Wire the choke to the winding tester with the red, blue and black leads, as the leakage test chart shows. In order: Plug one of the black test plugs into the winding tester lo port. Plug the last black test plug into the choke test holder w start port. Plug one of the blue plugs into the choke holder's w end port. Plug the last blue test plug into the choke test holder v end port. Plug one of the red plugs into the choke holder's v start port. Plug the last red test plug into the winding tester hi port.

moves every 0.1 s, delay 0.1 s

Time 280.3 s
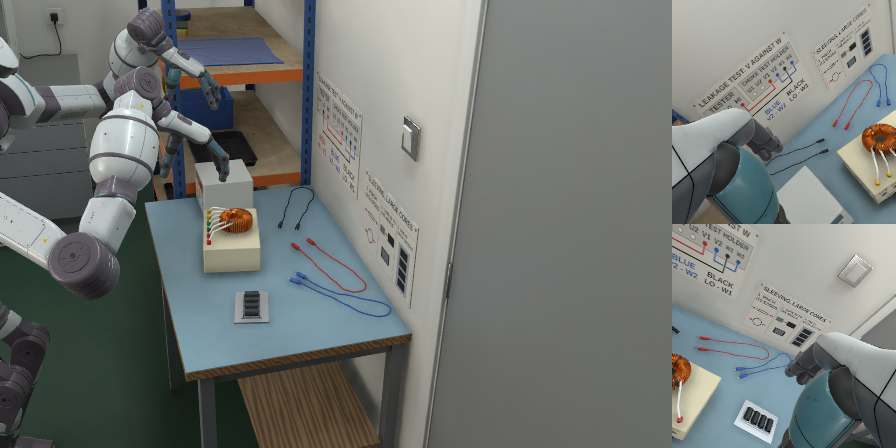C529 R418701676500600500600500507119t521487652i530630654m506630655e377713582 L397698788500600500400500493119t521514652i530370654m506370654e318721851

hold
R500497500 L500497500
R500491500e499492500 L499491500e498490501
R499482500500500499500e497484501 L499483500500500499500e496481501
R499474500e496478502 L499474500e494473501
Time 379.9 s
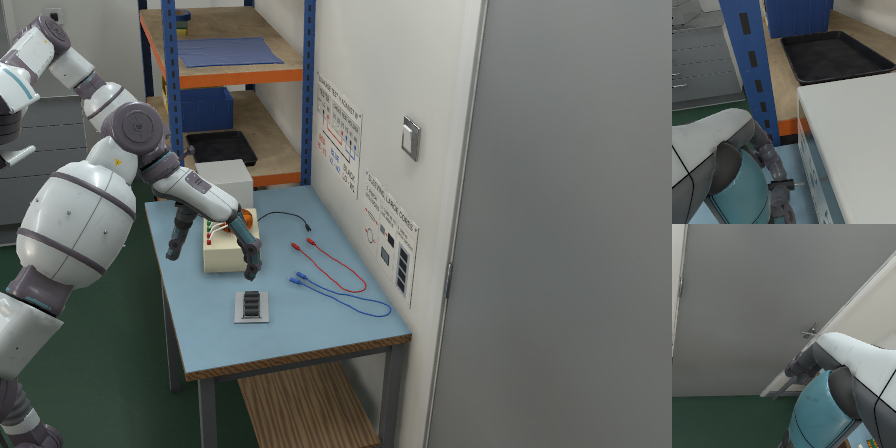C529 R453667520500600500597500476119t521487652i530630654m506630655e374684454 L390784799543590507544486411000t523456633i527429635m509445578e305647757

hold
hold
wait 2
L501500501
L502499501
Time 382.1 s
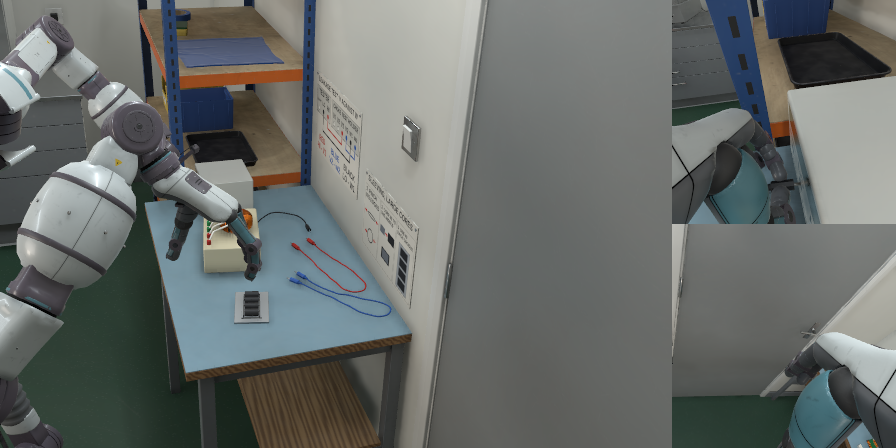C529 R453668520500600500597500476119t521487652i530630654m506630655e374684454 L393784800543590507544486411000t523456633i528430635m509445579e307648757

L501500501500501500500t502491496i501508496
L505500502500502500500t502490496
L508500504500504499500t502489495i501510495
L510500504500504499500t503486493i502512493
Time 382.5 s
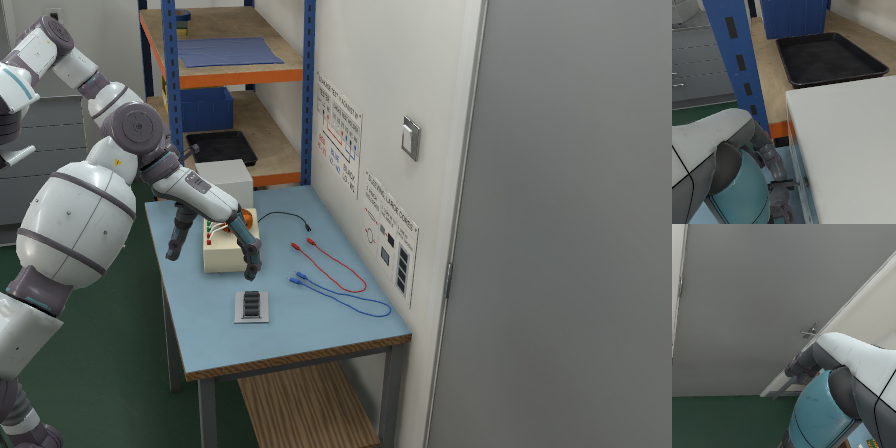C529 R453668520500600500597500476119t521487652i530630654m506630655e374684454 L394784800543590507542486410000t522456633i528429635m509445579e307648757

L508500503500503500500t504484492i502514492
L506500501500500500500t506483491i503516490
L505501501499496500500t507481490i504518489
L506501501499494500500t507479489i504520487
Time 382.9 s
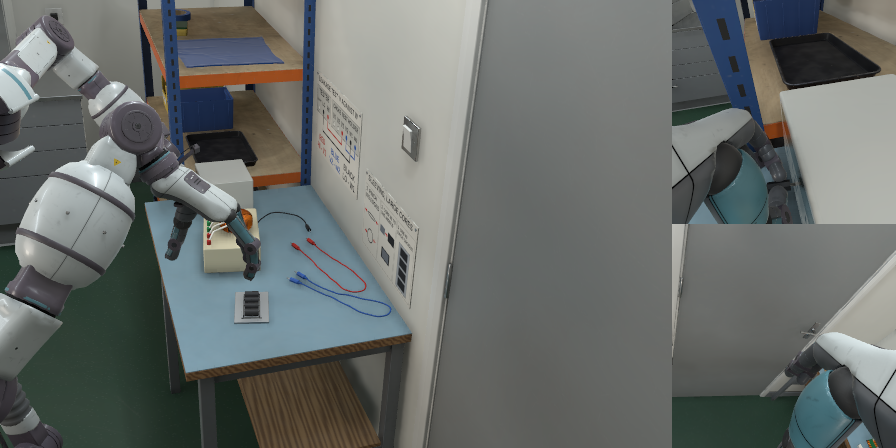C529 R453667520500600500597500476119t521487652i530630654m506630655e374684454 L395784800544590506540486409000t520455632i527429635m509445579e308648757

L506501501500494500500
L506501501500495500500i504520487
L506500502500498500500
L506500502500501500500
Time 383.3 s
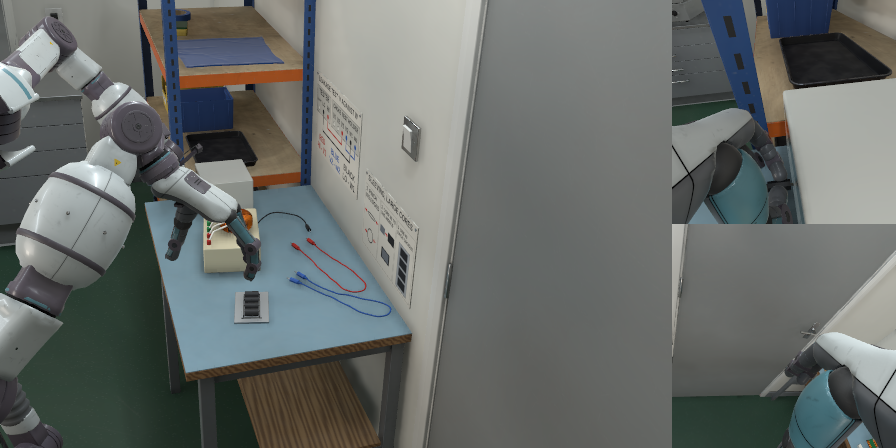C529 R453667520500600500597500476119t521487652i530630654m506630655e374684454 L396784800543590509547486413000t520454632i528429636m509445579e309648757

L505501502500504500500
L505501502500506500500
L505501501500507500500
L505501501500506499500
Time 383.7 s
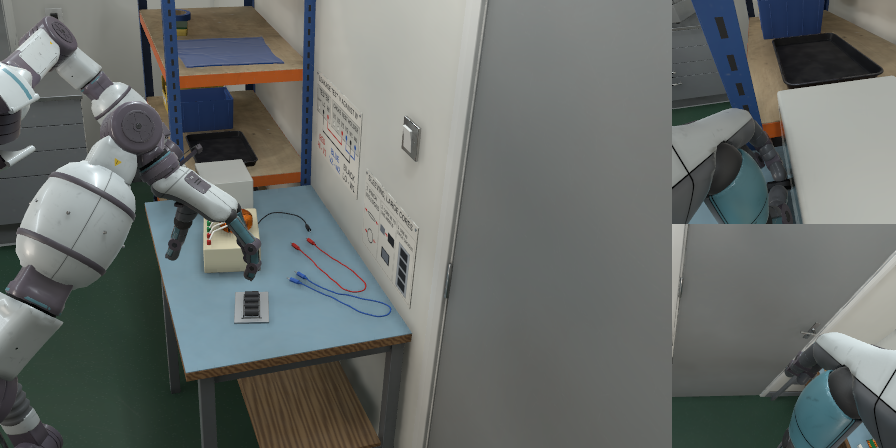C529 R453667520500600500597500476119t521487652i530630654m506630655e374684454 L396784801544590506542486410000t521454632i528429636m509445579e309648757

L506500501
L507500501500500500500
L507500500500498500500
hold
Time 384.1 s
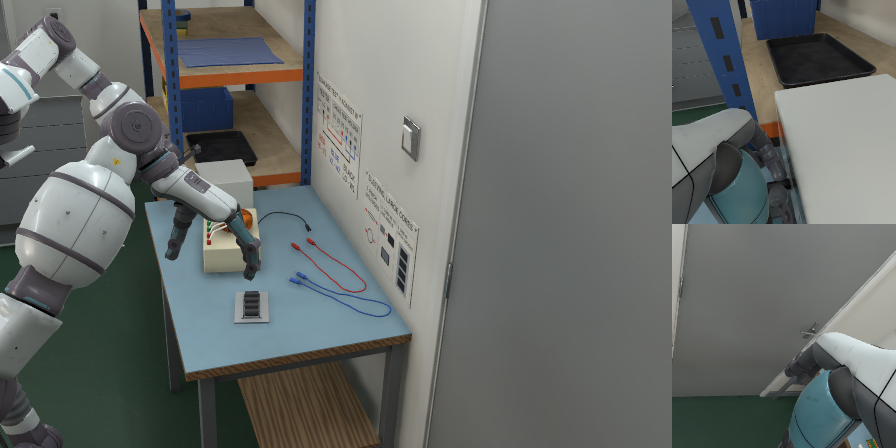C529 R453667520500600500597500476119t521487652i530630654m506630655e374684454 L396784801544590506539486409000t521454632i527429636m509445579e309648757

hold
hold
L504500500t508480489
L502500499
L501500499
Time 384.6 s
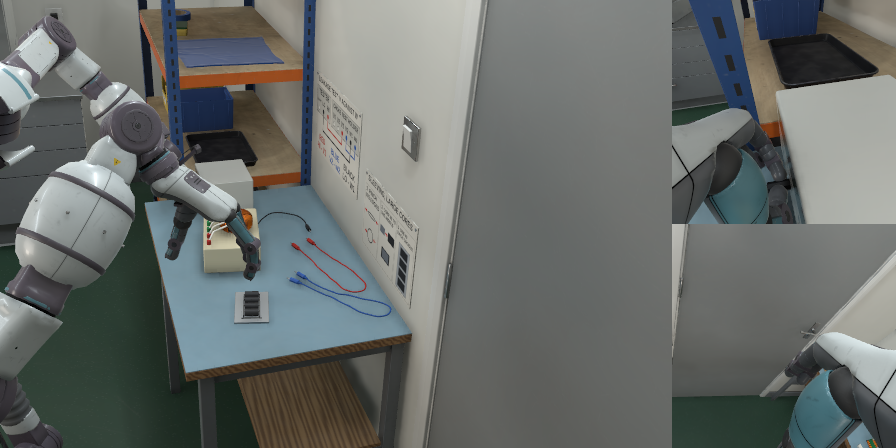C529 R453667520500600500597500476119t521487652i530630654m506630655e374684454 L396784800545589506540486409000t521454632i527429636m509445579e309648757

L500500498
hold
hold
hold
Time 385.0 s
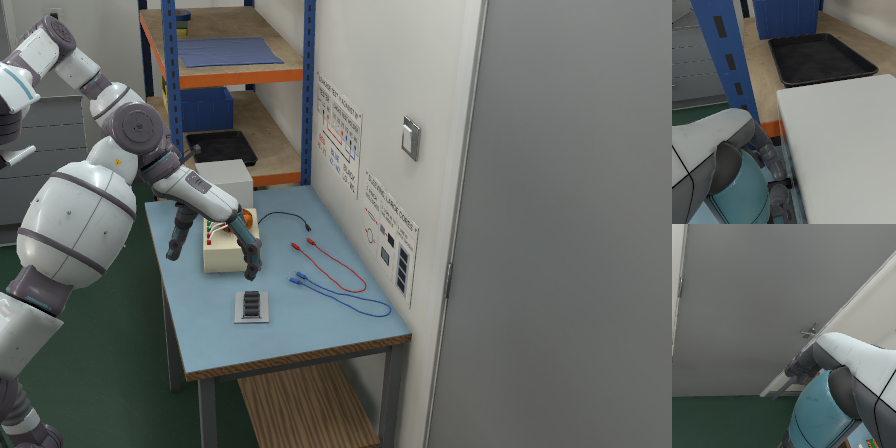C529 R453668520500600500597500476119t521487652i530630654m506630655e374684454 L396784800545589506540486409000t522454632i528429636m509445579e308648757

Lt504490495i502511494
Lt499500500i500501500
Lt500501500i500499500
hold
Lt501501500i500499500
Lt500502500
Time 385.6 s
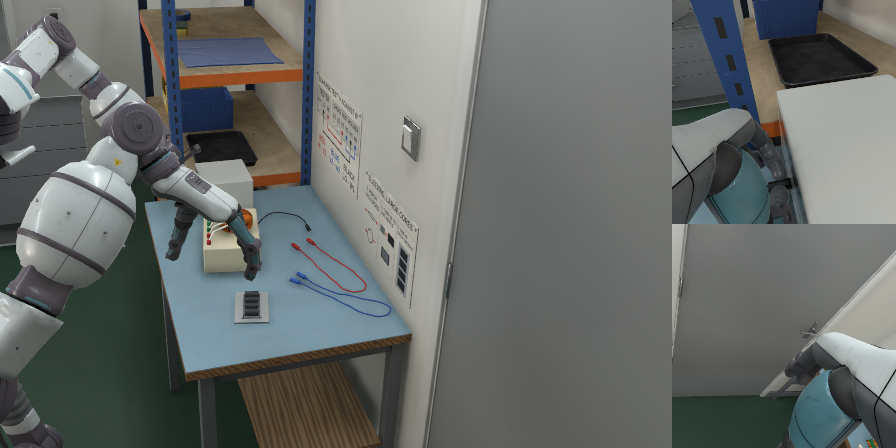C529 R453668520500600500597500476119t521487652i530630654m506630655e374684454 L396784800545589506540486409000t522455633i528427636m509445579e308648757

Lt500505500i499495499m500500501
Lt500508500i498491499m500501506
Lt501506501i498491499m500500507
Li499497500m500500507
Lt501502500i500501500m500500507
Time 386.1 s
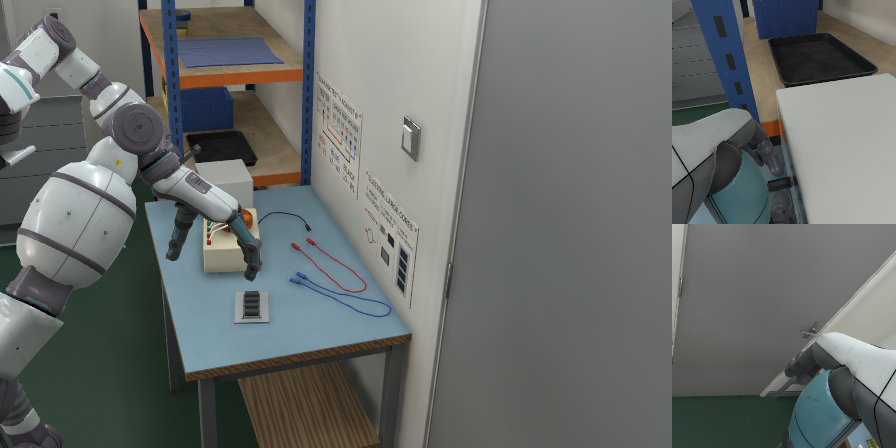C529 R453668520500600500597500476119t521487652i530630654m506630655e374684454 L396784800545589506540486409010t522462633i526418635m509445584e308648757

Lt501501500m500501506
hold
Lm500500502
L498497500
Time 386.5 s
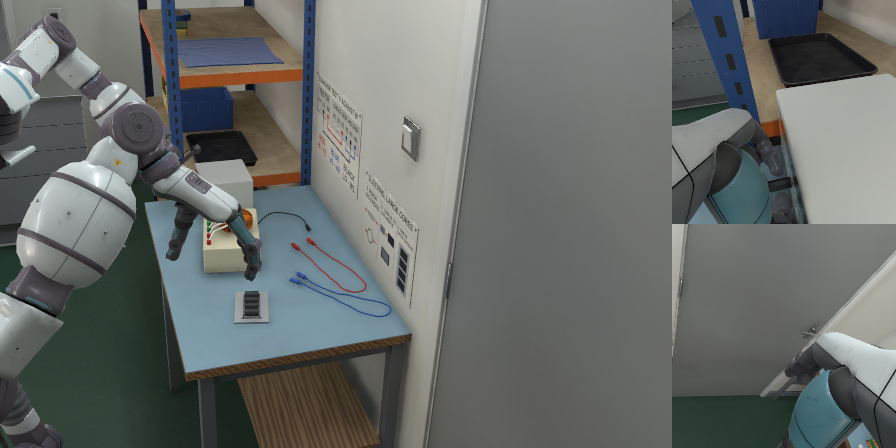C529 R453668520500600500597500476119t521487652i530630654m506630655e374684454 L396784800545589506540486409011t524464633i526419635m509446592e308648757

L494491499
L489484498
L486478497
L485470496499501500500
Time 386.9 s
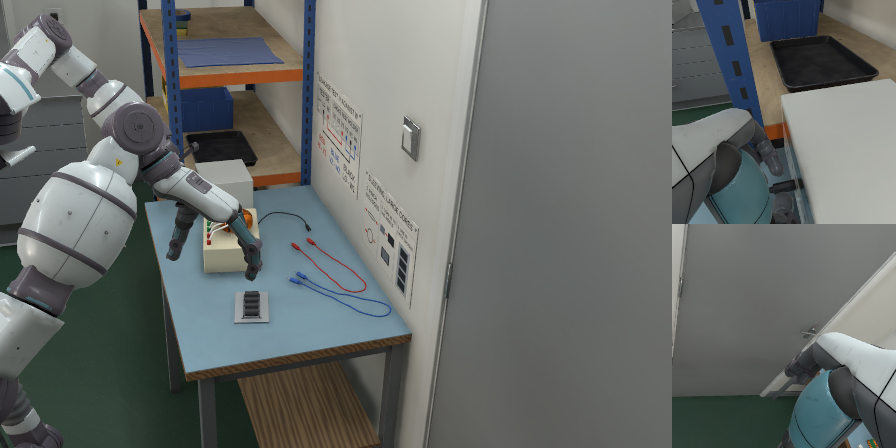C529 R453668520500600500597500476119t521487652i530630654m506630655e374684454 L394781800544589506540486409011t524464633i526419635m509446593e305646757

L484459495497504501500
L491453494495508502500
L505453494493513504500e483466491
L524462494490518506500e505471496
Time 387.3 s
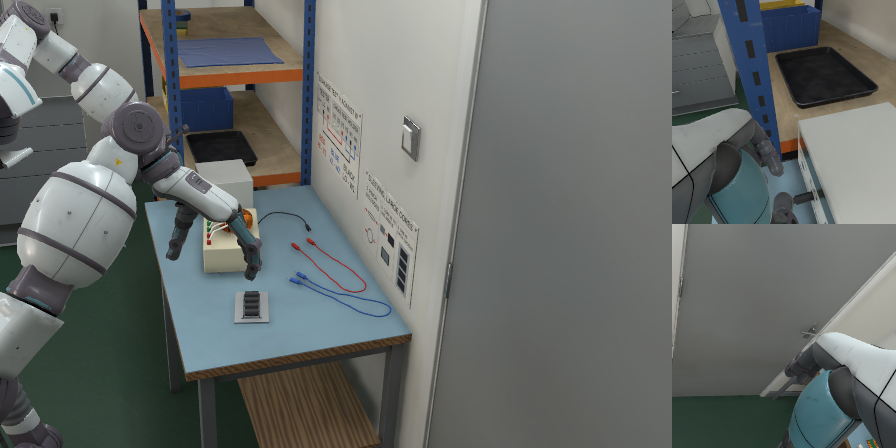C529 R453668520500600500597500476119t521487652i530630654m506630655e374684454 L388766798543590501535484408011t524464633i526419635m509446593e292636754

L542475496489523507500e526479502
L555487497489527508500e540492507
L563494499491530509500e546507510
L566497499494531508500e548519511
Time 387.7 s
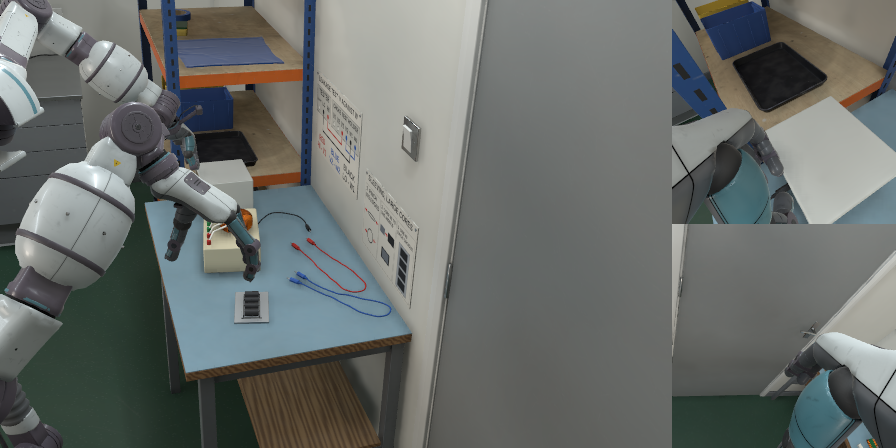C529 R453668520500600500597500476119t521487652i530630654m506630655e374684454 L402754794530593478509474404011t524464633i526419635m509446593e300627754

L569498498497532506500e549526509
L571498497500532504500e549530507
L572499496502533502500e551531504
L574499496504532501500e553532501
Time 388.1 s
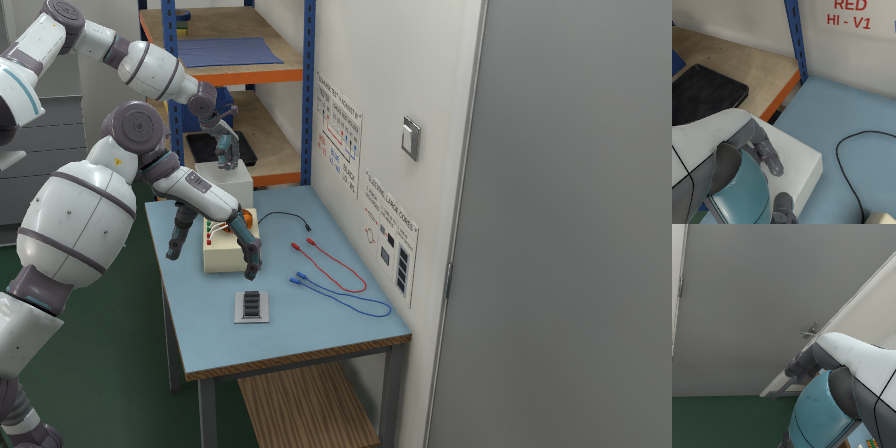C529 R453668520500600500597500476119t521487652i530630654m506630655e374684454 L428754791507593464471468410011t524464633i526419635m509446593e320637757

L572501496505532499500
L572503495505531496500
L567509496505529491500
L561518496505527488500
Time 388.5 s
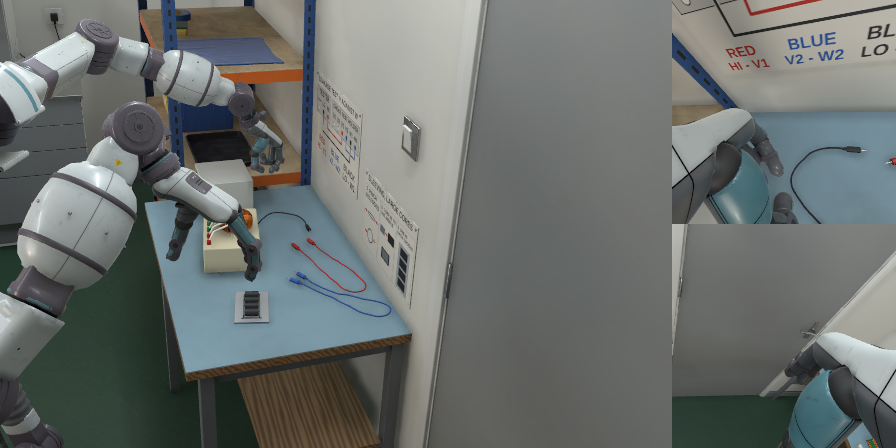C529 R453668520500600500597500476119t521487652i530630654m506630655e374684454 L457754788493595468434472431011t524464633i526419635m509446593e342650755

L549528498503522487500
L539535499502518487500
L529540500501513489500
L519542500501509492500
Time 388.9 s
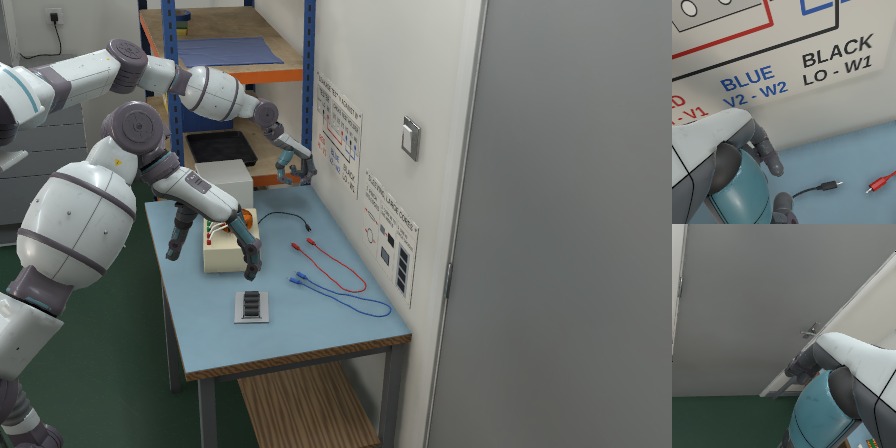C529 R453668520500600500597500476119t521487652i530630654m506630655e374684454 L479763786498596472411486456011t524464633i526419635m509446593e361661749

L511540499501505496500
L505532500501502498500
L503521500
L500510501
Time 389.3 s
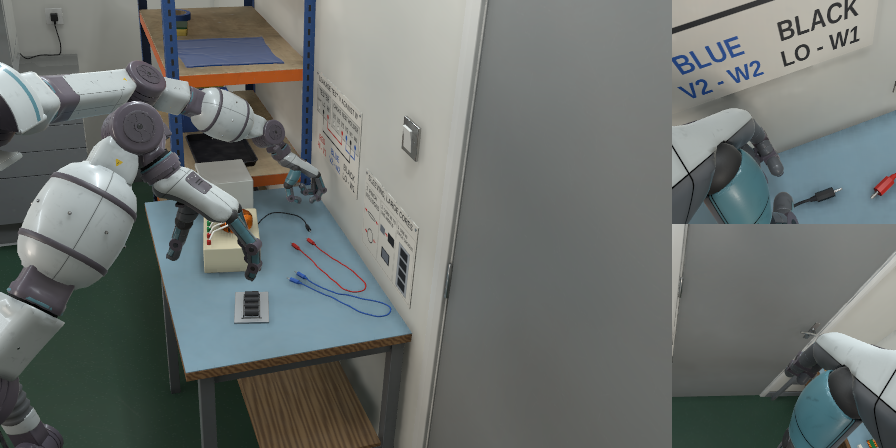C529 R453668520500600500597500476119t521487652i530630654m506630655e374684454 L485778785502596472407492465011t524464633i526419635m509446593e372673743

hold
hold
hold
hold
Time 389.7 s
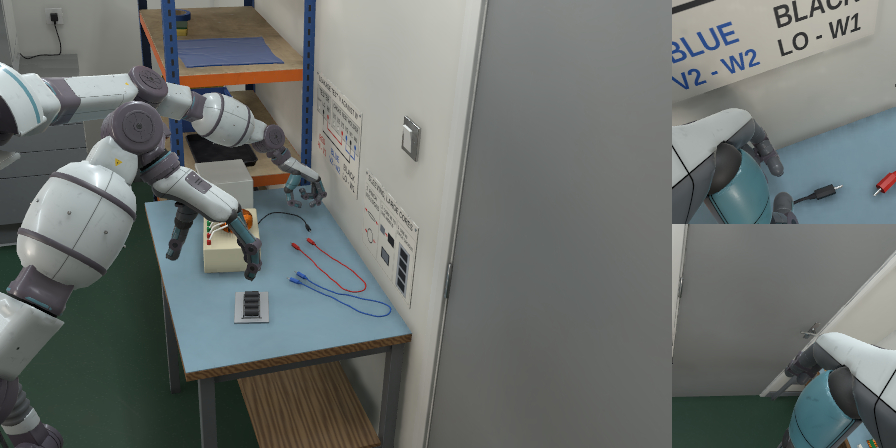C529 R453668520500600500597500476119t521487652i530630654m506630655e374684454 L485781786503596473407493465011t524464633i526419635m509446593e373675742

hold
Le497505500
hold
Le495509501
L500500500
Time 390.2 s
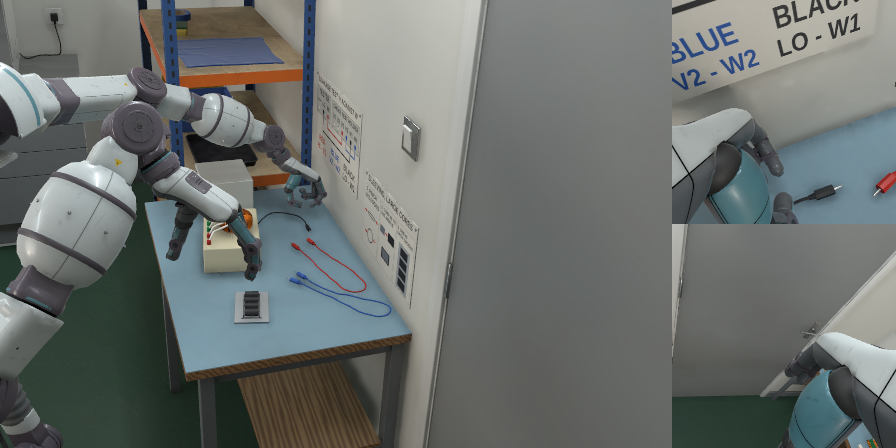C529 R453667520500600500597500476119t521487652i530630654m506630655e374684454 L485781786503596473407493465011t524464633i526419635m509446593e372676742

Le494510501
hold
Le495511500
hold
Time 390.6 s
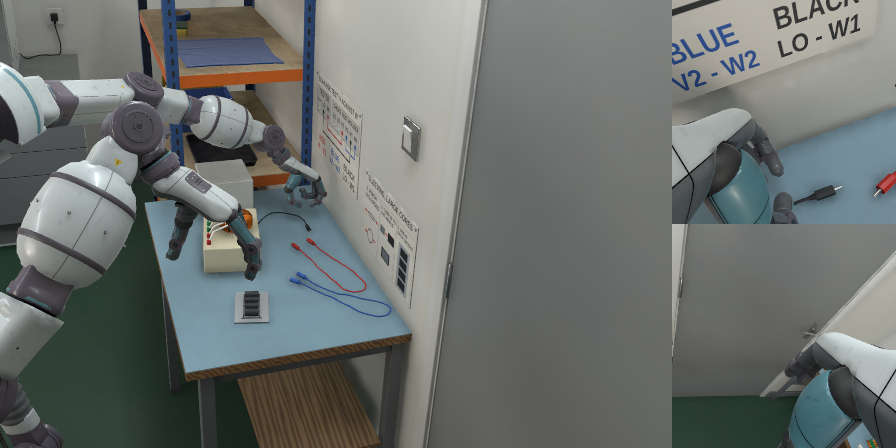C529 R453667520500600500597500476119t521487652i530630654m506630655e374684454 L485781786503596473407493465011t524464633i526419635m509446593e370679742

Le495512499
hold
Le495513499
Le495513499
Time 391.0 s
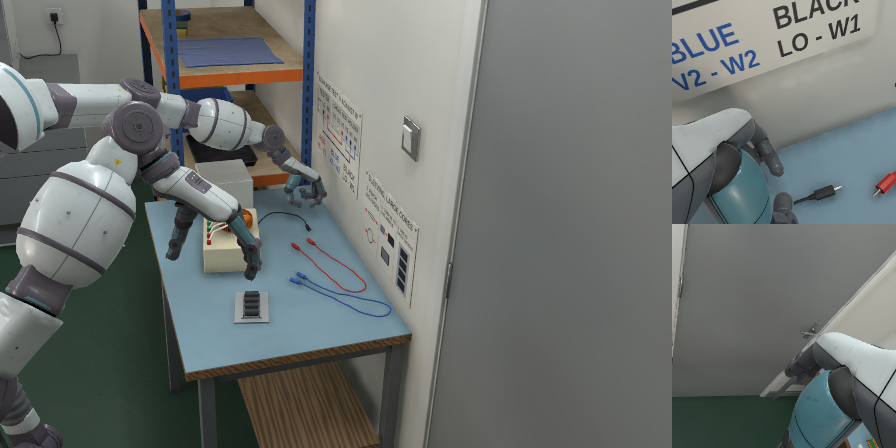C529 R453667520500600500597500476119t521487652i530630654m506630655e374684454 L485781786503596473407493465011t524464633i526419635m509446593e368683742

Le495514498
Le496512498
Le497513497
Le497514497
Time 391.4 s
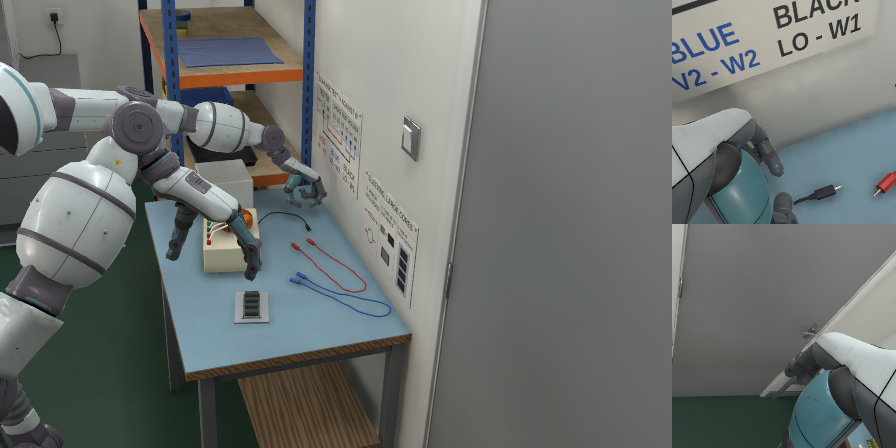C529 R453667520500600500597500476119t521487652i530630654m506630655e374684454 L485780786503596473407493465011t524464633i526419635m509446593e366688741

Le497514496
Le498515496
Le498516494
Le499516494
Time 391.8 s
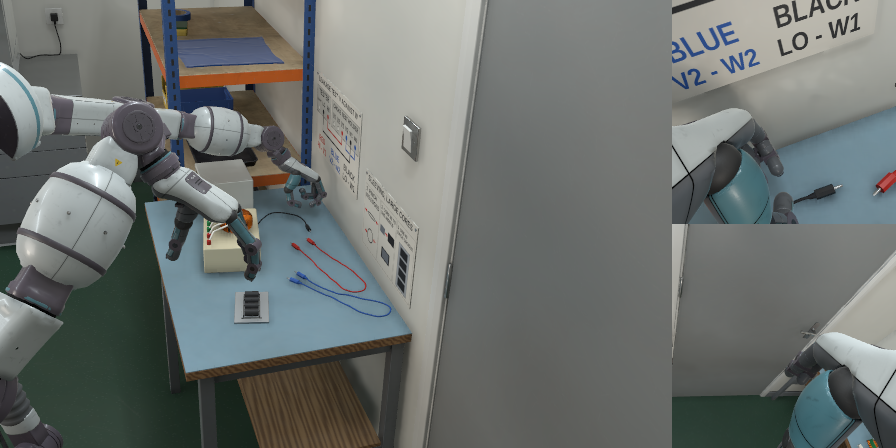C529 R453667520500600500597500476119t521486652i530630654m506630655e374684454 L485781786503596473407493465011t524464633i526419635m509446593e365694740

Le500517493
Le501517492
Le502517492
Le503517491
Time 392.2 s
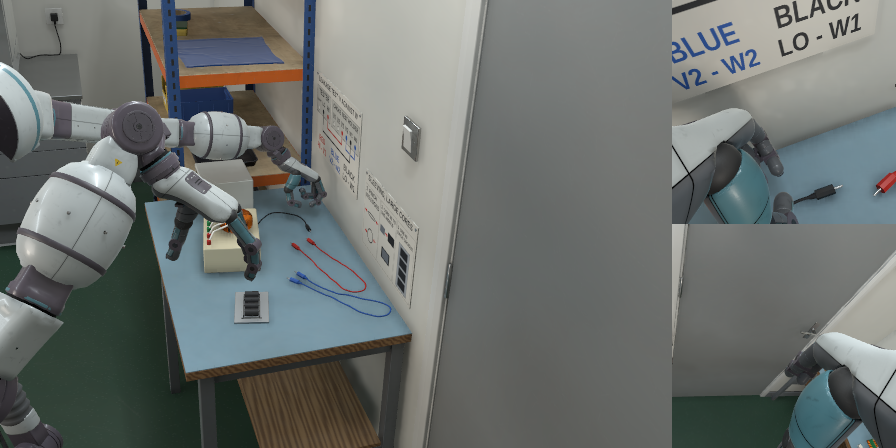C529 R453668520500600500597500476119t521487652i530630654m506630655e374684454 L485781786503596473407493464011t524464633i526419635m509446593e364701737

Le504517490
hold
Le502507495
hold
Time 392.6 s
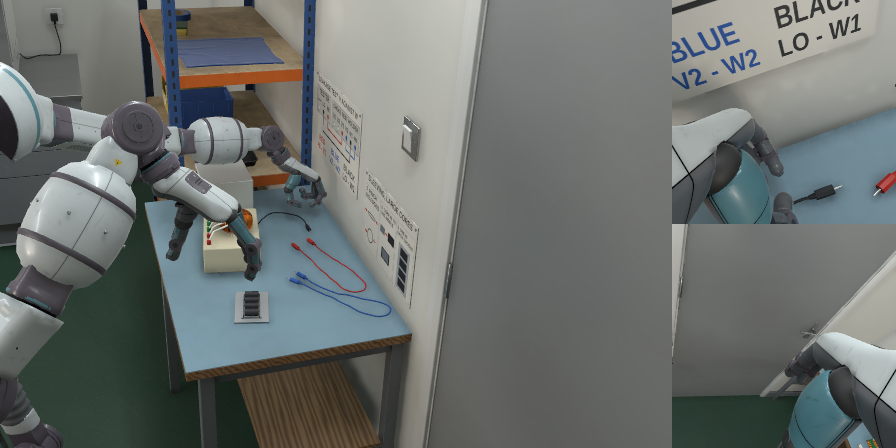C529 R453668520500600500597500476119t521487652i530630654m506630655e374684454 L485781785503596473407493465011t524464633i526419635m509446593e365707733

hold
hold
hold
L502505493499500499500
L505510486497499499500
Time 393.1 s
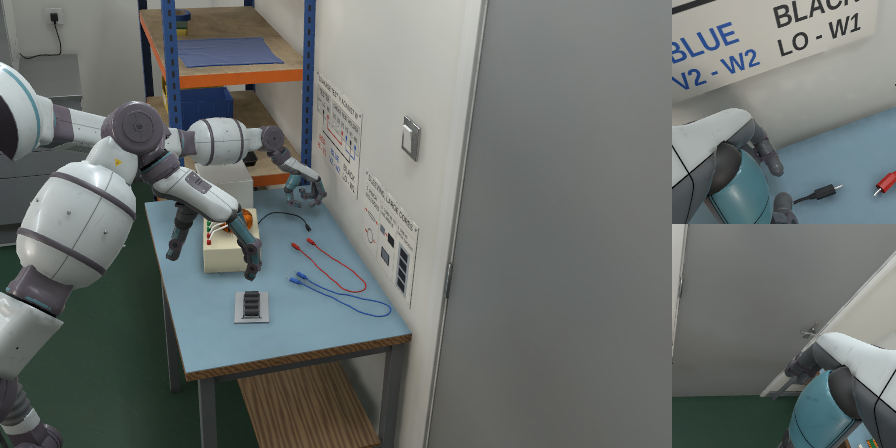C529 R453668520500600500597500476119t521487652i530630654m506630655e374684454 L485781786503596473407493465011t524464633i526419635m509446593e366708732

L508520477495498498500
L510525475494497497500
L507528479
L504524489498499499500
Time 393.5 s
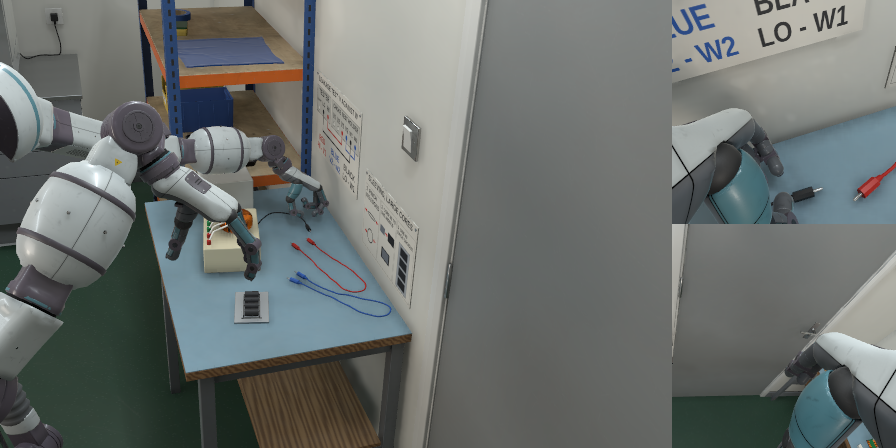C529 R453668520500600500597500476119t521487652i530630654m506630655e374684454 L488788777506594467407493463011t524464633i526419635m509446593e366713729

L501518496
L500512499
L499506500
hold
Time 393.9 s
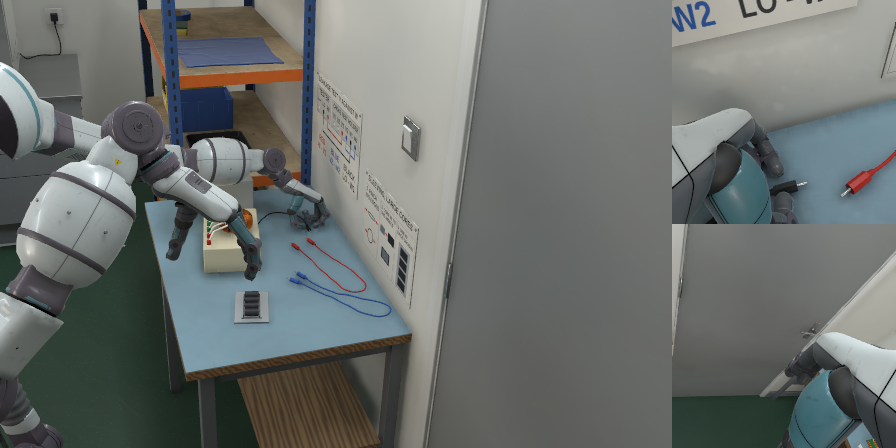C529 R453667520500600500597500476119t521487652i530630654m506630655e374684454 L489794774507594466408493462010t524464633i526420634m509446593e368715726

hold
Li499499502
hold
Lt500497500i500501502
Lt500496500i500504501
